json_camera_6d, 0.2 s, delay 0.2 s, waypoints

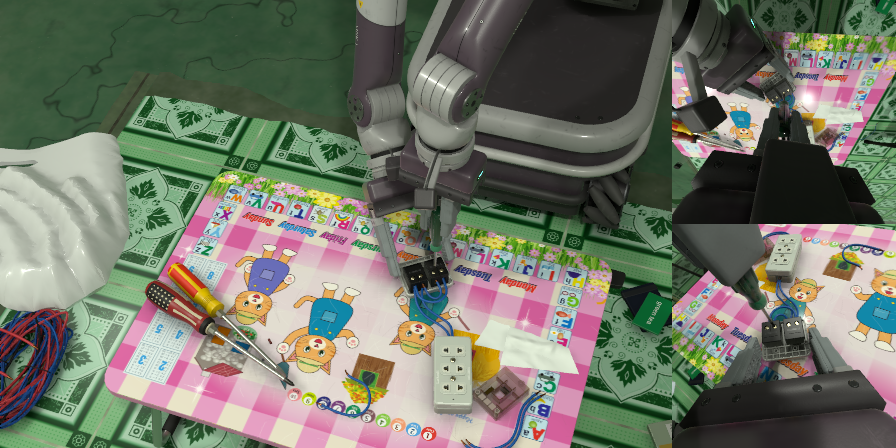R 116 49 1424, 27 96 5, -95 28 -13, 67. L 131 -5 1325, 2 65 76, 88 35 -33, 17. Camera 1429, -7 -62 -78
{"right": {"position": [0.116, 0.049, 1.424], "rotation": [0.141, 0.007, -0.990, -0.951, 0.278, -0.133], "gripper": 0.067}, "left": {"position": [0.131, -0.005, 1.325], "rotation": [0.480, -0.671, 0.565, 0.877, 0.350, -0.329], "gripper": 0.017}}

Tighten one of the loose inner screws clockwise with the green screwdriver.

{"right": {"position": [0.116, 0.049, 1.424], "rotation": [0.137, 0.012, -0.991, -0.955, 0.269, -0.128], "gripper": 0.055}, "left": {"position": [0.131, -0.006, 1.323], "rotation": [0.491, -0.667, 0.560, 0.871, 0.356, -0.338], "gripper": 0.000}}
